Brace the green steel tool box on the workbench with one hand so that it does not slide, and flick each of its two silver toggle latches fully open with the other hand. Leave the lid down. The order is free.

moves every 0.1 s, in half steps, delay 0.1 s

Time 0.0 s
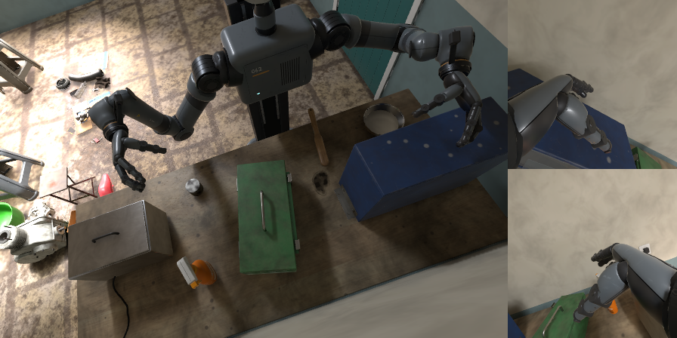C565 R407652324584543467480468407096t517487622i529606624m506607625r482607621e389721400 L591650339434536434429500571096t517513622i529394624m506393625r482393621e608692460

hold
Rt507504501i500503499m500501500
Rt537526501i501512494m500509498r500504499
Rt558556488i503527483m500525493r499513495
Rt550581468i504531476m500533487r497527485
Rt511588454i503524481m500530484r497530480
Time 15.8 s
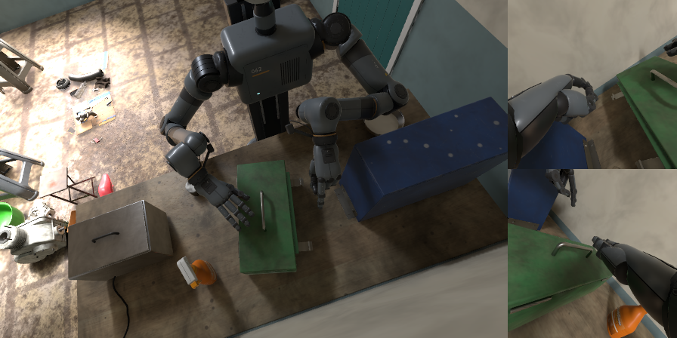C565 R453702310524594476567466434028t557603574i533643596m506653601r478644597e384715399 L520689317489596475478522595000t536423595i530390621m506460565r487462559e585694396

hold
hold
hold
hold
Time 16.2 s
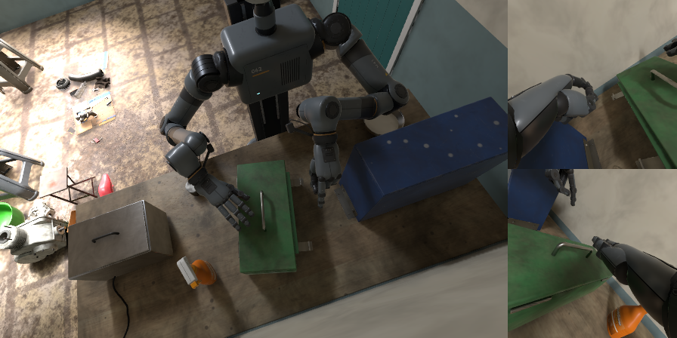C565 R453702310524594476567466434028t557603574i533643596m506653601r478644597e384715399 L520688318489596475478522595000t536423595i530390621m506460565r487462559e586694396

hold
hold
hold
hold
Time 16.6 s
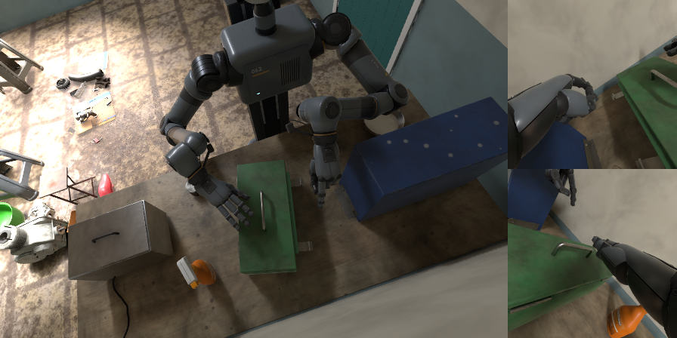C565 R453702310524594476567466434028t557603574i533643596m506653601r478644597e384715399 L520688318489596475478522595000t536423595i530390621m506460565r487462559e586694396

hold
hold
hold
hold
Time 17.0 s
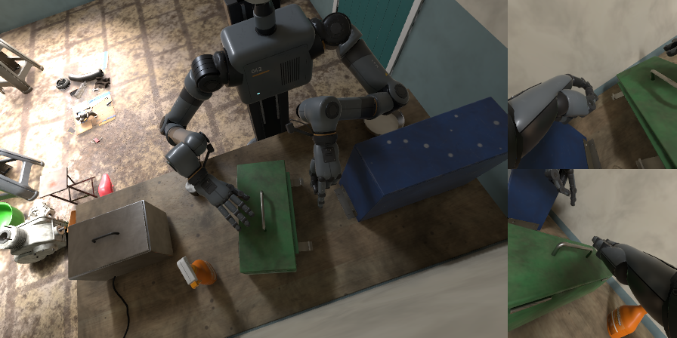C565 R453702310524594476567466434028t557603574i533643596m506653601r478644597e384715399 L520688318489596475478522595000t536423595i530390621m506460565r487462559e586694396

done
